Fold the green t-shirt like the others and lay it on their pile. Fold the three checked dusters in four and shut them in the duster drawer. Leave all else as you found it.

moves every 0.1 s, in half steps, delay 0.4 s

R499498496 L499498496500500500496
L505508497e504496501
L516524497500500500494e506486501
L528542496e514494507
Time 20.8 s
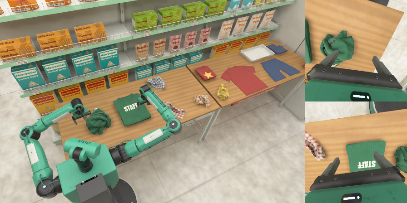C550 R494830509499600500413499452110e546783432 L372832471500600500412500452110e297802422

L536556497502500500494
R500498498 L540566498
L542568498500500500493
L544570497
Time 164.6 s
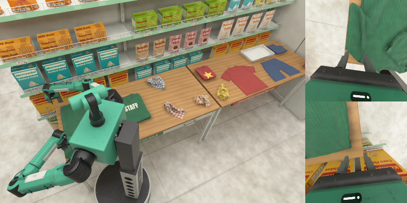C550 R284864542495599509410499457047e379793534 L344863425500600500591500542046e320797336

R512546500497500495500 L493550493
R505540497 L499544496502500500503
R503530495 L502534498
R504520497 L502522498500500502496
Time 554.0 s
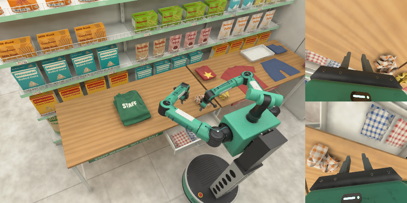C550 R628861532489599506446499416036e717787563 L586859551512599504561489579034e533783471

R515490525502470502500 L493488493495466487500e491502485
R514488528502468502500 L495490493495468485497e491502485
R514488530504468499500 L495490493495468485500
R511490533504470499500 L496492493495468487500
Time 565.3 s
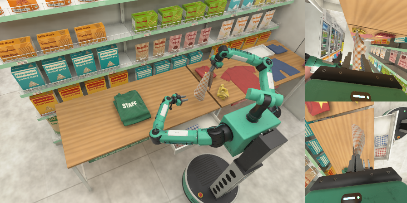C550 R633773568485599507542513410002e732743557 L588832541587526541458499591030e518809427

hold
hold
hold
hold
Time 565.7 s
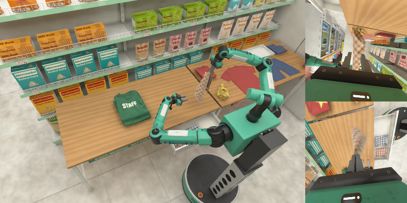C550 R633773568485599507542513410002e732743557 L588832541587526541458499591030e518809427

hold
hold
hold
hold
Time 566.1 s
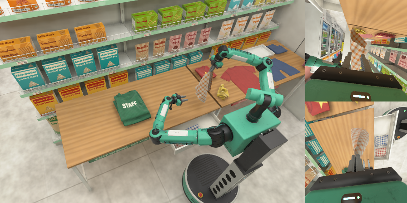C550 R633773568485599507542513410002e732743557 L588832541587526541458499591030e518809427

hold
hold
hold
hold
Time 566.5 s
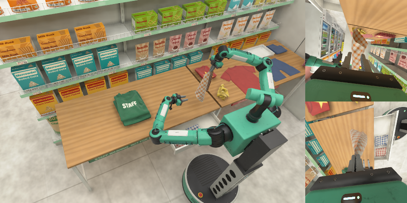C550 R633773568485599507542513410002e732743557 L588832541587526541458499591030e518809427

hold
hold
hold
hold
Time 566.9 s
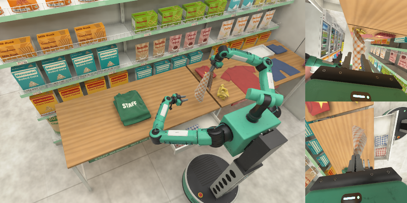C550 R633773568485599507542513410002e732743557 L588832541587526541458499591030e518809427

hold
hold
hold
hold
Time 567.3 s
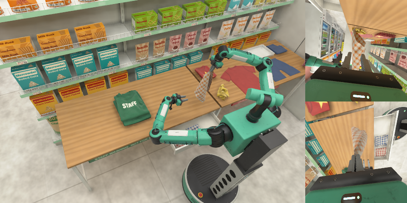C550 R633773568485599507542513410002e732743557 L588832541587526541458499591030e518809427

hold
hold
hold
hold
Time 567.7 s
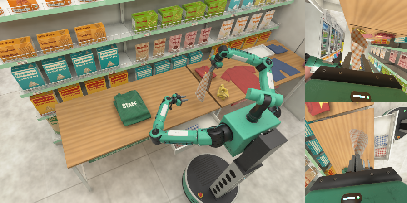C550 R633773568485599507542513410002e732743557 L588832541587526541458499591030e518809427

hold
hold
hold
hold
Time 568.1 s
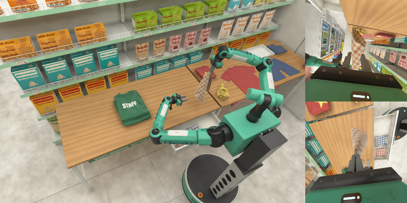C550 R633773568485599507542513410002e732743557 L588832541587526541458499591030e518809427

hold
hold
hold
hold
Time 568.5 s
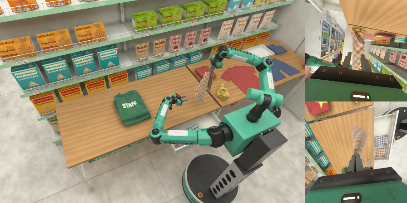C550 R633773568485599507542513410002e732743557 L588832541587526541458499591030e518809427

hold
hold
hold
hold
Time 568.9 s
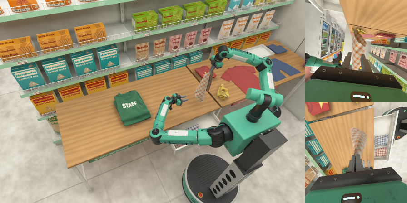C550 R633773568485599507542513410002e732743557 L588832541587526541458499591030e518809427

hold
hold
hold
hold
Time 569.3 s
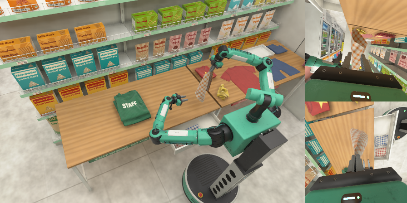C550 R633773568485599507542513410002e732743557 L588832541587526541458499591030e518809427

hold
hold
hold
hold
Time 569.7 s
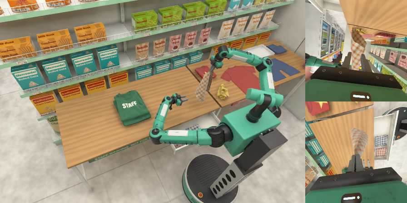C550 R633773568485599507542513410002e732743557 L588832541587526541458499591030e518809427

hold
hold
hold
hold
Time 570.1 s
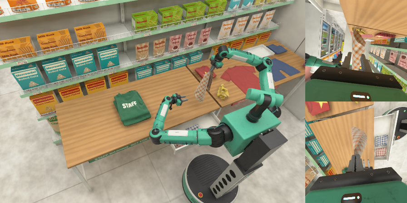C550 R633773568485599507542513410002e732743557 L588832541587526541458499591030e518809427

hold
hold
hold
hold
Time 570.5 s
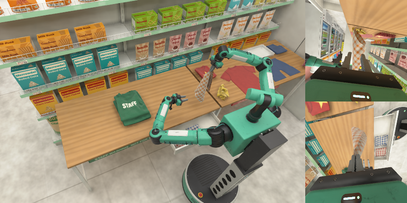C550 R633773568485599507542513410002e732743557 L588832541587526541458499591030e518809427

hold
hold
hold
hold
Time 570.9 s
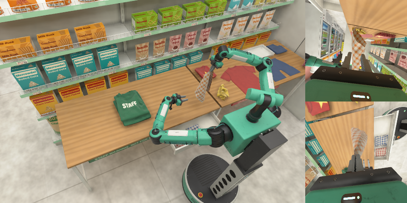C550 R633773568485599507542513410002e732743557 L588832541587526541458499591030e518809427

hold
hold
hold
hold
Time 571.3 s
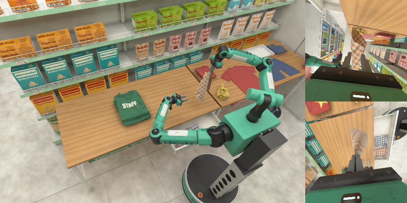C550 R633773568485599507542513410002e732743557 L588832541587526541458499591030e518809427

hold
hold
hold
hold
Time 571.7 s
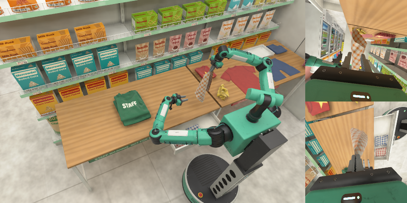C550 R633773568485599507542513410002e732743557 L588832541587526541458499591030e518809427

hold
hold
hold
hold
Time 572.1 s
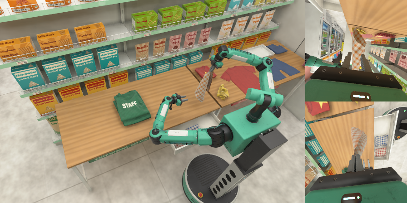C550 R633773568485599507542513410002e732743557 L588832541587526541458499591030e518809427

hold
hold
hold
hold
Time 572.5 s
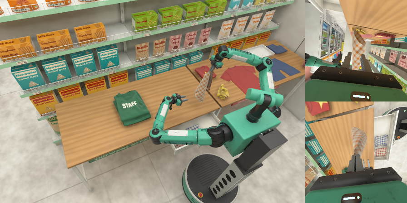C550 R633773568485599507542513410002e732743557 L588832541587526541458499591030e518809427

hold
hold
hold
hold
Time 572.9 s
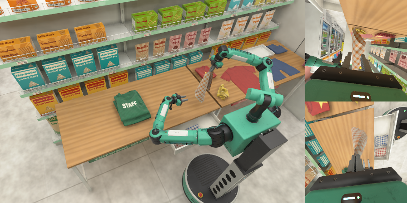C550 R633773568485599507542513410002e732743557 L588832541587526541458499591030e518809427

hold
hold
hold
hold
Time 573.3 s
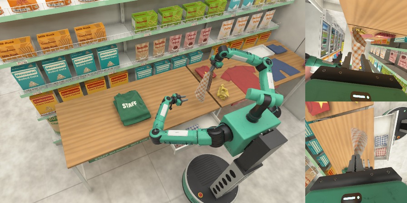C550 R633773568485599507542513410002e732743557 L588832541587526541458499591030e518809427

hold
hold
R502498500500506500500 L506498501
R502498500500512500500 L511498502
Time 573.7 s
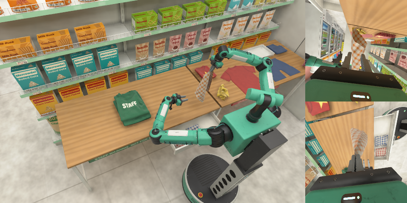C550 R633773568485599507542513410002e732743557 L588832541587526541458499591030e518809427

R502498500500518500500 L517500503502500498500
R504500499500524500500e495490495 L519500502e508522511
R504500499500528500500 L519500502502500498500e510526510
R502498500500528500500 L519500502502500498500e510524510
R502498498498528500500 L519500502501500496500
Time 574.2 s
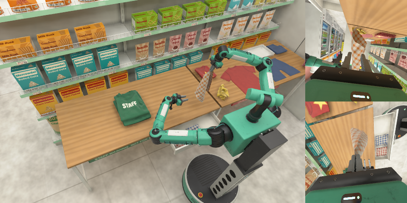C550 R633773569485599507538513408002e731743557 L589832541587526541458499591030e519809428

R502498498498526500500 L519500502
R502498500500526500500 L519500502502500498500
R502498500500528500500 L519498502502500498500
R502498500498528500500 L517498503502500498500
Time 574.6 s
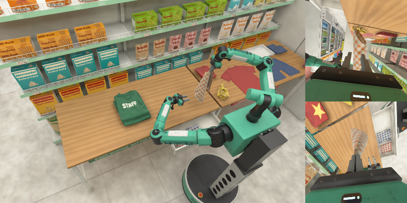C550 R633774569487599510520512403002e731740556 L593833542588524541458499591030e520813429

R502498500498528500500 L517498503502500498500
R504498499500528500500 L519498502502500498500
R504498497500528500500 L519498502502500498500
R502498498498528500500e493490495 L519500502502500498500
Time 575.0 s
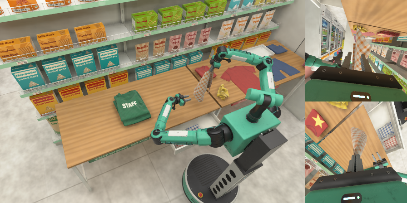C550 R633774569489599511500511401002e730739555 L596833543588521541458500591030e521815430

R502498498498528500500 L519500502501500496500
R502498498500526500500 L519500502
R504498499500526502500 L517500503502500498500
R504496499500528502500 L519498502502500498500
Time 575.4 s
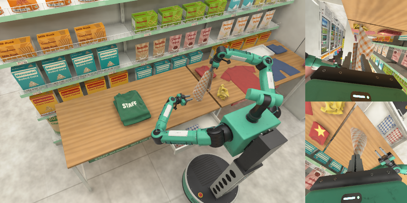C550 R633774569492599513479511403002e729738555 L600833544589519542458499591030e522817432

R504498499498528500500 L519498502502500498500
R502498498498528500500 L519500502502500498500e512520510
R502498498500528500500 L517502503502500498503e516524509
R502498498500528500500 L517502503502500498500
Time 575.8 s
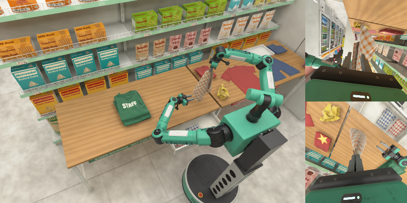C550 R633774569494599513460510409002e728736554 L603834544589517542458500591030e524819433

R503498495498526500500 L517500503502500498496
R503500495498526500500 L521498504
R502498498498526500500 L521496504502500498500
R502498498500526500500e489492494 L517498503501500496500
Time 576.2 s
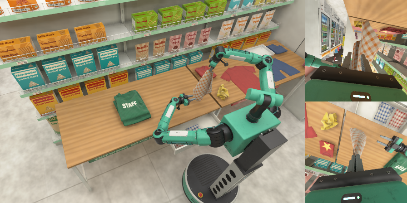C550 R633774569496599513444509418002e726734553 L606834545590515542458500591030e526823434

R502498498500522500500e491492494 L515498501
R502498498500516500500 L512498500
R504498497500510500500
R504500497500506500500 L504498499
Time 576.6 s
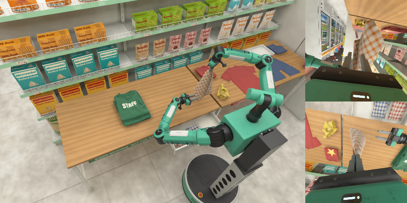C550 R633774569499599513427508432002e725733553 L611834546590513542458500591029e528825436

hold
hold
hold
hold
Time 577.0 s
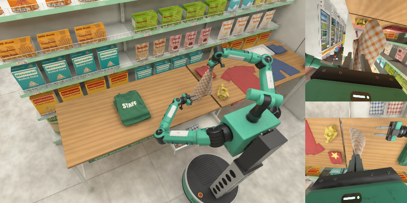C550 R633774569501599513419508442002e724732552 L613834547590511542458500591029e528826437

hold
hold
hold
hold
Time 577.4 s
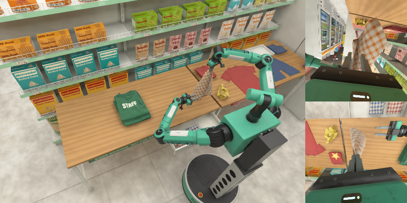C550 R633774569501599513418508443002e724732552 L613834547590511542458500591029e528826437

hold
hold
hold
hold
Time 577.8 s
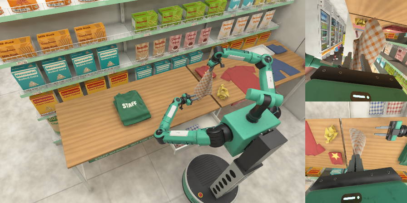C550 R633774569501599513418508443002e724732552 L613834547590511542458500591029e528826437

hold
hold
hold
hold
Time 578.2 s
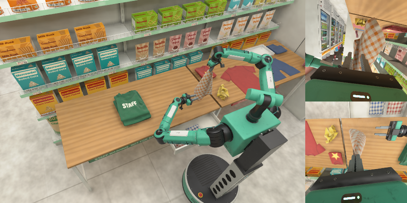C550 R633774569501599513418508443002e724732552 L613834547590511542458500591029e528826437

hold
hold
hold
hold
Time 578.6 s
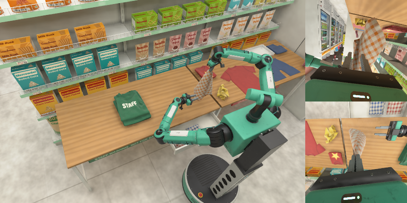C550 R633774569501599513418508443002e724732552 L613834547590511542458500591029e528826437

hold
hold
hold
L513500504502500500503
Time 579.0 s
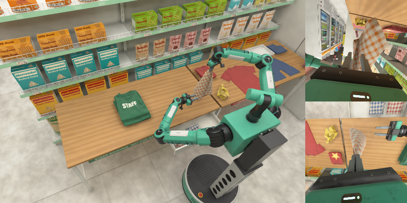C550 R633774569501599513418508443002e724732552 L613834547590511542458500591029e528826437

L524504509502500500496
L534508516500500500500
L541508520e517506535
L545506522e520504539
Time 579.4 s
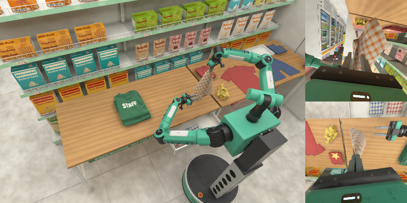C550 R633774569501599513418508443002e724732552 L613834547590511542458500591029e528826437

L546506524e522508538
L545506522e522510538
L545504520500500500503e522508536
L540502516
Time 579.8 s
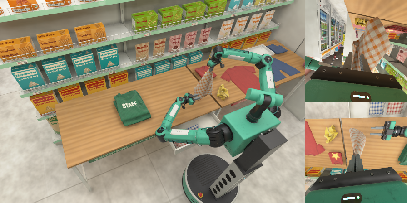C550 R633774569501599513418508443002e724732552 L619836550590511542458500591025e531828442

L535502513500500500496
R502498498 L529500511
L520498508
L511498502
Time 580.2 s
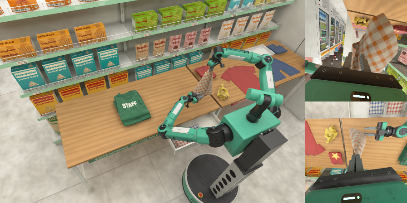C550 R633774569501599513418508443002e724732552 L630837556590511541458500591028e536830450

hold
L502498498
L502498498500500500478
hold
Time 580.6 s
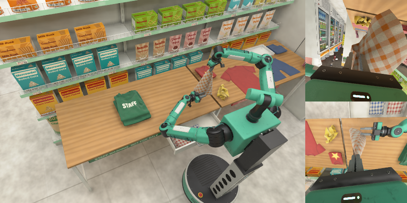C550 R633774569501599513418508443002e724732552 L635838558590510541458500591022e539831454

hold
hold
hold
hold
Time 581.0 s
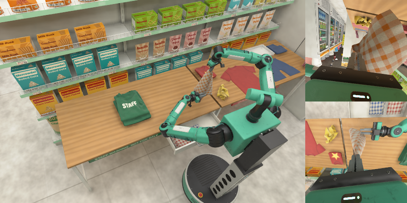C550 R633774569501599513418508443002e724732552 L635838558590511541458500591002e539831454

hold
hold
hold
hold
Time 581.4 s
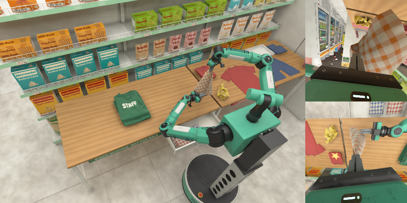C550 R633774569501599513418508443002e724732552 L635838558590511541458500591002e539831454

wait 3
R504498497498508502500 L495498493499500504500
R505500495497514507500 L487496488497500507500
R509502494496520509500 L476494484496500511500
R511502494494526509500 L472490483495500513500e466450495
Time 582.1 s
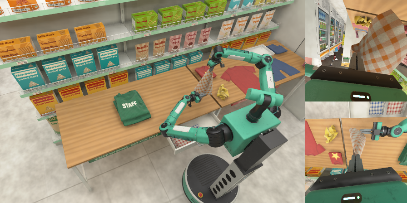C550 R633774569501599513418508443002e724732552 L635838558590511541458500591002e539831454

R511504494492530512500 L470488482493500516500
R511506492492530512500 L470488482493500516500
R511506492494528511500 L472488481493500514500
R511508494494528511500 L472486481493500514500
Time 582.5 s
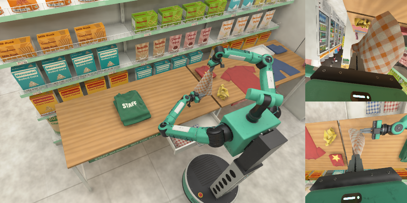C550 R634774568498599511413504451002e726733552 L632837556590515541458500591002e536827453

R511510494492528512500e525506501 L473486479493500516500
R511510492492528512500 L473484479495500515500
R511508492494528511500 L471484479495500513500
R511512494494528511500 L471484479493500514500
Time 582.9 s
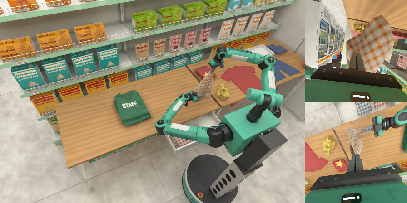C550 R636776567492599507405494471002e731734553 L625835553587527541458500591002e528815451

R511512494492528510500 L471480479491500518500e483440495
R513512491487528509500 L471480479488500523500
R514514489487528509500 L471478479489500525500
R512518489487528509500 L473476479489500527500
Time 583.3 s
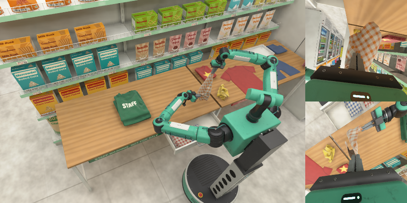C550 R638778566485599504401485492002e738736553 L619832549584538539457500591002e523805448

R512520489487528507500 L473474477487500527500
R512520489487528507500 L473472477487502525500
R514522489487528509500e527512501 L473472479487502525500
R514522489487528509500 L475472478487500525500
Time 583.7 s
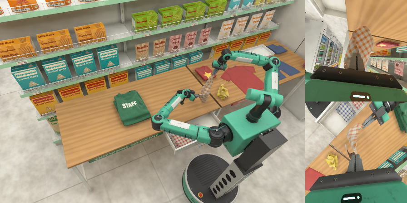C550 R640781565478598500403478514002e743738553 L613828545577553536457500590002e520792447

R514524489487526509500 L477472478489500527500
R512526489487526509500 L477476476489500527500
R510526488487528507500 L477476478489500527500
R512524487485528505500 L478474480487500527500e511450512
